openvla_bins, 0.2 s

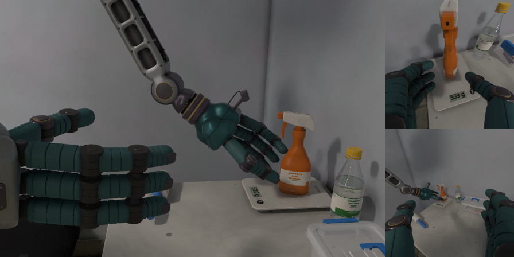R -120 26 587, 80 -14 59, 59 37 -72, 202, tips 0 -119 232, 37 116 235, 0 116 235, -37 116 235. L 212 98 1086, 80 59 6, -19 34 -92, 91, tips 0 61 232, 37 -58 235, 0 -58 234, -37 -58 234. Camera 553, 0 -94 -34

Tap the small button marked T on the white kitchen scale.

128 128 128 128 128 128 255 128 128 128 128 128 128 128 128 128 128 128 128 99 127 116 129 128 130 116 128 128 128 128 128 128 128 128 128 128 128 128
